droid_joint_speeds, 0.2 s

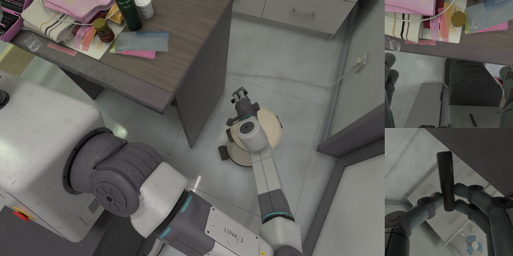R joints -21 69 4 112 -63 0 80, 584 -371 635, 81 32 -49, 12 74 67, 11, tips 0 -15 145, 12 13 147, -12 13 146. L joints 149 46 -88 94 -60 115 -35, 500 189 1104, 0 0 -100, 0 -100 0, 126, tips 0 75 145, 12 -74 147, -12 -74 147. Torso joints 80. Camera 138 -417 1402, 30 22 -93, 39 -92 -9

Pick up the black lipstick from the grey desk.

[0.43, -0.11, -0.76, -0.09, -0.05, -0.75, 0.18, 1.00, 0.000, 0.000, 0.000, 0.000, 0.000, 0.000, 0.000, 0.000, 0.000, 0.00, 0.00, 0.00, 0.00, 0.00, 0.00, 0.00, 0.00, 0.000, 0.000, 0.000, 0.000, 0.000, 0.000, 0.000, 0.000, 0.000, 0.001]
